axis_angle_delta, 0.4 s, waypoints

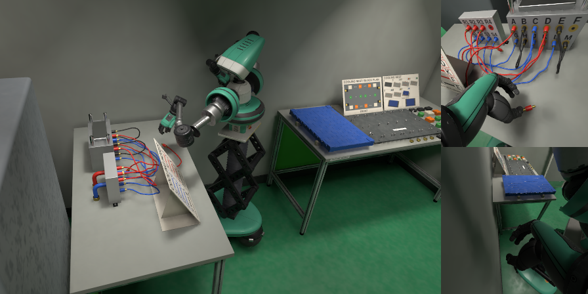R 250 -291 1140, 26 -42 -87, -94 -30 -13, 29, tips 15 25 124, 24 69 125, 6 68 125, -10 40 66, -21 39 59. L 371 279 1004, 30 -27 -91, -9 -96 25, 28, tips 15 -25 124, 23 -68 125, 7 -68 125, -9 -40 66, -22 -39 60. Base. Camera -660 1737 2093, 33 -76 -56, -89 -45 8

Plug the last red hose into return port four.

right position: 0.0 0.0 0.0; gripper: 2.9; thumb: 0.0 0.0 0.0; index: 0.0 0.1 0.0; middle: 0.0 0.0 0.0; ring: 0.0 0.0 0.0; little: 0.0 0.0 0.0
left position: 0.0 -1.6 -8.9; rotation: 0.71 -0.02 -0.71 4.8; gripper: 2.8; thumb: 0.0 0.0 0.0; index: 0.1 0.0 0.0; ring: 0.0 0.0 0.0; little: 0.0 0.0 0.0
base: 0.0 0.0 0.0
